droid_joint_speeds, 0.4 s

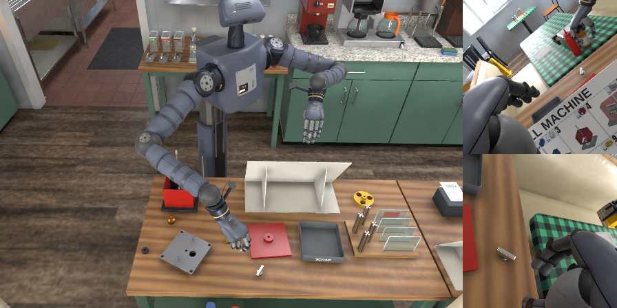R joints 27 71 -35 87 75 -46 -3, 546 -475 940, 0 0 -100, 98 17 0, 35, tips 15 22 125, 23 72 125, 6 72 125, -10 40 66, -21 39 60. L joints 68 42 -66 126 62 -58 28, 455 7 1119, 10 -24 -97, -56 79 -26, 96, tips 15 12 123, 21 -106 124, 4 -106 125, -13 -107 122, -28 -104 102. Torso joints 781. Base. Camera 1062 -1024 2000, -54 54 -65, 70 71 1

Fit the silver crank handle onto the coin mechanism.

[-0.01, 0.01, 0.00, 0.00, 0.02, 0.01, -0.01, 0.64, 0.000, 0.000, 0.000, 0.000, 0.000, 0.000, 0.000, 0.000, 0.000, 0.000, 0.000, 0.000, 0.000, 0.000, 0.000, 0.00, -0.01, 0.00, 0.00, -0.01, 0.00, 0.01, 0.00, 0.000, 0.000, 0.000, 0.000, 0.000, 0.000, 0.000, 0.000, 0.000, 0.000, 0.000, 0.000, 0.000, 0.000, 0.000, 0.000, 0.043, 0.002, 0.280]
